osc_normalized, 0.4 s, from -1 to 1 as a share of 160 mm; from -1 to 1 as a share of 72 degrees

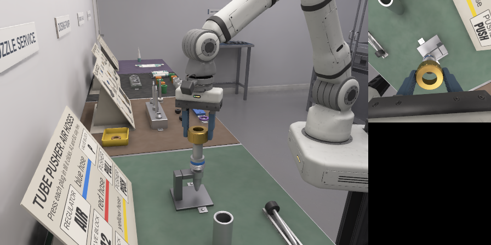R 488 316 200, 0 0 -100, 99 -13 0, 54. Base. Camera 425 1010 508, 13 -92 -37, -99 -14 0

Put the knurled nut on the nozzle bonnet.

[-0.007, 0.000, -0.156, 0.000, 0.000, 0.000, 0.21, 0.000, 0.000, 0.000]
